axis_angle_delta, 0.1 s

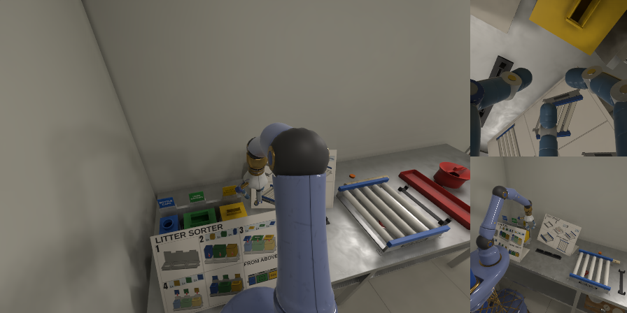R 523 -66 203, 0 -1 -100, 100 1 0, 36, tips 0 -26 147, 23 13 146, -22 13 146. Base. Camera 24 132 827, 77 -18 -61, -23 -97 0

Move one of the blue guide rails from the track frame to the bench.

position: 0.0 0.0 0.0; rotation: 0.99 0.11 0.04 0.1; gripper: 3.7; index: -0.1 -0.1 0.1; middle: 0.0 0.0 0.0
base: -0.1 -2.3 0.1
